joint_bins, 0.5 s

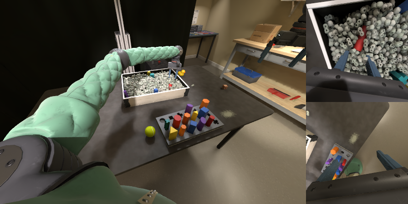R joints 91 45 -65 90 -90 115 -135, 834 -304 399, 0 0 -100, 0 -100 0, 110. L joints 91 26 -98 57 102 -96 -133, 982 219 129, -23 0 -97, -27 96 7, 47. Torso joints 580. Base. Head 24 42. Camera 142 33 595, 67 30 -68, 41 -91 -1

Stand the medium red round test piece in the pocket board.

128 128 128 128 128 128 128 255 118 118 129 99 141 112 79 110 127 128 128 128 128 128
